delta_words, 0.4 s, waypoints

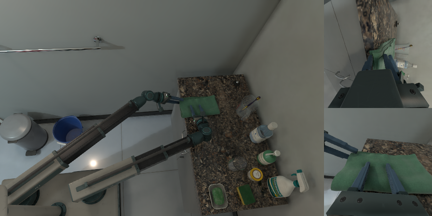R 307 1179 597, -11 39 91, 99 0 12, 47. L 207 1187 640, 90 43 10, 42 -90 5, 32. Camera 2075, 7 90 44, 100 -7 0

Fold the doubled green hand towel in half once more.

R down 1 tipaway 0 L right 2 down 1 away 1 tipaway 0
